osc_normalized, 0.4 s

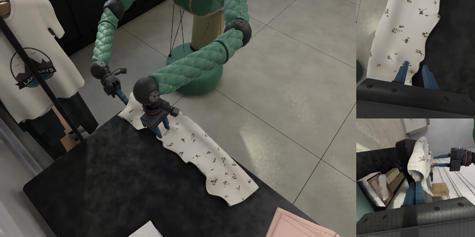R 975 354 830, 10 97 -22, 1 21 98, 3. L 998 615 900, -4 26 -97, 100 8 -2, 36. Camera 1302 955 1680, -41 -36 -84, -68 74 2

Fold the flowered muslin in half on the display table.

[-0.001, 0.003, 0.001, 0.000, 0.000, 0.000, 1.00, -0.014, -0.045, 0.011, -0.104, -0.116, 0.416, 0.29]
